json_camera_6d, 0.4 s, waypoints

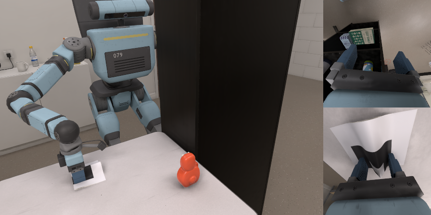R -299 237 804, 5 91 41, 47 34 -82, 54. L 368 -441 1293, 5 91 41, 96 -16 24, 94. Camera 542, -5 -91 -41
{"right": {"position": [-0.299, 0.237, 0.804], "rotation": [0.880, -0.234, 0.413, 0.472, 0.336, -0.815], "gripper": 0.054}, "left": {"position": [0.368, -0.441, 1.293], "rotation": [-0.283, -0.381, 0.880, 0.958, -0.162, 0.238], "gripper": 0.094}}

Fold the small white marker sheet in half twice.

{"right": {"position": [-0.301, 0.225, 0.798], "rotation": [0.880, -0.233, 0.414, 0.472, 0.336, -0.815], "gripper": 0.045}, "left": {"position": [0.368, -0.441, 1.293], "rotation": [-0.283, -0.380, 0.881, 0.958, -0.162, 0.238], "gripper": 0.094}}
